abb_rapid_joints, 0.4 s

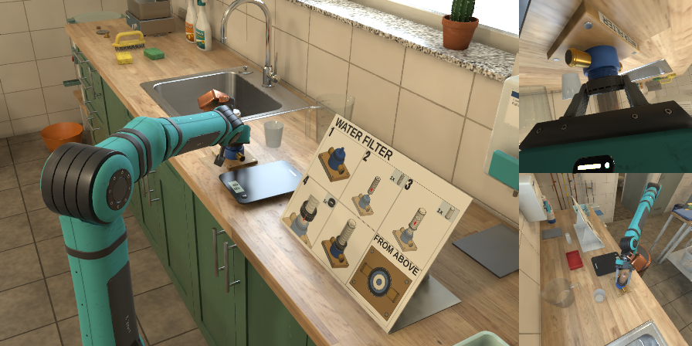R joints -37 -4 112 36 21 -43, 610 473 66, 50 65 -57, -79 62 0, 58. Base. Camera -93 -766 771, 47 73 -50, 84 -54 0
MoveAbsJ [-37.0,-3.5,111.8,35.8,21.3,-42.7], vmax, fine, tool0;
g_MoveTo 58.2;
Set_base [0.0,0.0,0.0];

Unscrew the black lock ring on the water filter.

MoveAbsJ [-32.6,-1.7,109.7,54.0,34.9,-70.1], vmax, fine, tool0;
g_MoveTo 48.2;
